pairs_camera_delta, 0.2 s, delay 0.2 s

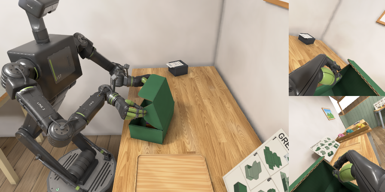R -3 71 929, 96 26 12, -2 47 -88, 0, tips 15 39 124, 21 53 125, 6 51 125, -10 43 56, -22 42 51. L 76 -52 1112, 82 52 -25, -54 54 -64, 0, tips 18 -40 124, 26 -54 127, 6 -51 124, -10 -43 56, -22 -42 51. Base. Camera 1543, -5 -84 -55

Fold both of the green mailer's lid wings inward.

R: position x=-5 y=+6 z=+11 rotation rx=-1.2 ry=+0.3 rz=-2.2 thumb thumb_x=-1 thumb_y=+32 thumb_z=-16 index index_x=-2 index_y=-15 index_z=-7 middle middle_x=-2 middle_y=-18 middle_z=-11 ring ring_x=+0 ring_y=+0 ring_z=+0 little little_x=+0 little_y=+0 little_z=+0 | L: position x=-8 y=+8 z=+3 rotation rx=-0.9 ry=+2.7 rz=-1.4 thumb thumb_x=+1 thumb_y=-33 thumb_z=-17 index index_x=-8 index_y=+23 index_z=-11 middle middle_x=+0 middle_y=+9 middle_z=-5 ring ring_x=+0 ring_y=+0 ring_z=+0 little little_x=+0 little_y=+0 little_z=+0 | base forward=+0 left=+0 turn_left=+0.0
